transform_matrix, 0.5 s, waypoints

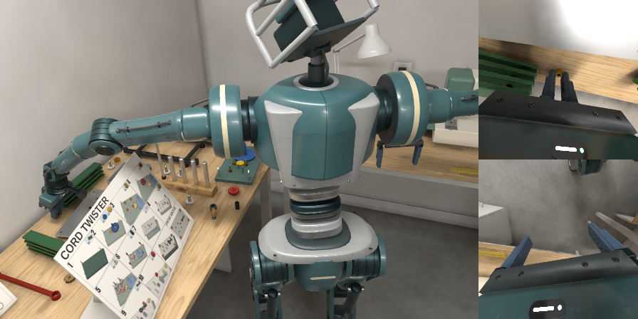R 273 -332 94, 0 0 -100, 0 100 0, 110. L 230 836 16, 12 36 -93, -95 33 0, 12. Base. Camera -817 171 869, 84 2 -55, -3 -100 -7
right matrix: -1.000 0.001 0.001 0.273 0.001 1.000 0.001 -0.332 -0.001 0.001 -1.000 0.094; gripper: 0.110
left matrix: -0.303 -0.945 0.120 0.230 -0.876 0.326 0.356 0.836 -0.375 0.002 -0.927 0.016; gripper: 0.012
base: 0.000 0.000 0.000

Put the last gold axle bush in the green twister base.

left matrix: -0.302 -0.946 0.120 0.230 -0.877 0.325 0.356 0.836 -0.375 0.002 -0.927 0.029; gripper: 0.010
